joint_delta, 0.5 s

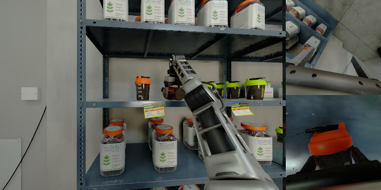R joints 149 50 -96 23 -122 116 -16, 346 -643 1320, 26 -28 -92, -48 -87 12, 81. L joints 142 20 -77 72 -57 106 -134, 359 39 1354, 31 -29 -91, 40 90 -15, 110. Torso joints 374. Camera 98 -69 1320, 65 -76 0, -76 -65 0

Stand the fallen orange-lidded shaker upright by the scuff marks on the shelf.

R535535500588516474546490 L500500500501500500501500
